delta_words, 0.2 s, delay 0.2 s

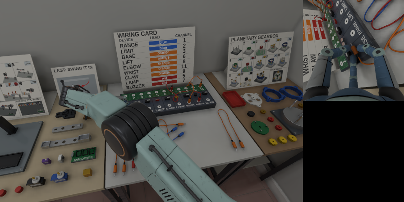R -128 543 485, 70 62 35, -56 79 -26, 22, tips 0 -19 147, 16 9 146, -16 9 147. Base. Camera 598, 0 72 70, 100 0 0

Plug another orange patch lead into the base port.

R down 1 close 7t500499500i491496500m509496500
